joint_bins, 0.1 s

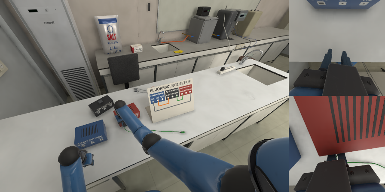R joints -26 41 53 0 -94 6, 604 44 46, 1 0 -100, 35 -94 1, 11. L joints 9 -12 133 0 -113 -9, 361 261 83, 14 2 -99, 0 -100 -2, 31. Torso joints 770. Base. Head -11 43. Camera 110 -16 801, 71 -14 -69, -20 -98 0

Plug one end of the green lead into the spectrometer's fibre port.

128 130 124 128 130 128 0 128 128 128 128 128 128 84 128 128 128 128 128 128
